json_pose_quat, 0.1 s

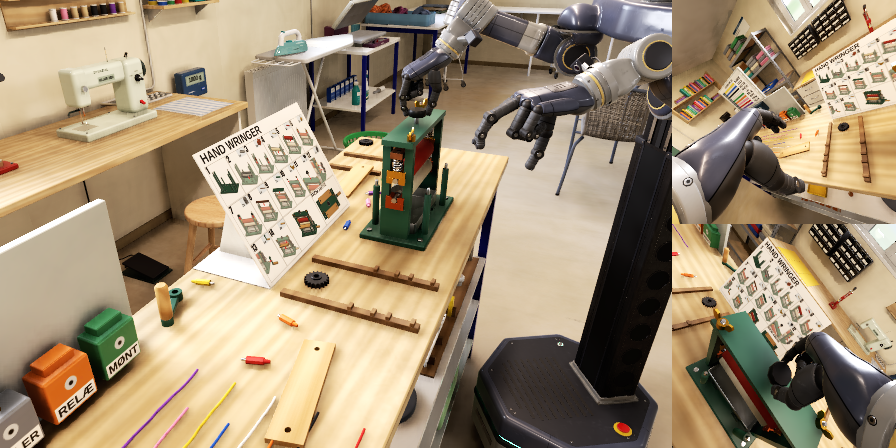R 537 -23 280, 1 0 -100, 100 -9 1, 21, tips 14 23 124, 16 72 125, 7 45 62, -10 43 56, -22 42 51. L 490 363 316, 42 0 -91, -91 0 -42, 86, tips 15 4 124, 24 -97 125, 6 -98 126, -10 -40 66, -21 -39 59. Base. Camera 848 1120 600, -9 -88 -47, -99 11 0
{"right": {"position": [0.537, -0.023, 0.280], "rotation": [0.001, 0.737, 0.676, 0.002], "gripper": 0.021, "thumb": [0.014, 0.023, 0.124], "index": [0.016, 0.072, 0.125], "middle": [0.007, 0.045, 0.062], "ring": [-0.010, 0.043, 0.056], "little": [-0.022, 0.042, 0.051]}, "left": {"position": [0.490, 0.363, 0.316], "rotation": [0.151, -0.692, 0.689, -0.152], "gripper": 0.086, "thumb": [0.015, 0.004, 0.124], "index": [0.024, -0.097, 0.125], "middle": [0.006, -0.098, 0.126], "ring": [-0.010, -0.040, 0.066], "little": [-0.021, -0.039, 0.059]}, "base": [0.000, 0.000, 0.000]}

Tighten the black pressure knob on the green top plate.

{"right": {"position": [0.538, -0.023, 0.280], "rotation": [0.002, 0.851, 0.525, 0.001], "gripper": 0.006, "thumb": [0.020, 0.062, 0.107], "index": [0.022, 0.029, 0.106]}, "left": {"rotation": [0.151, -0.692, 0.690, -0.152]}}
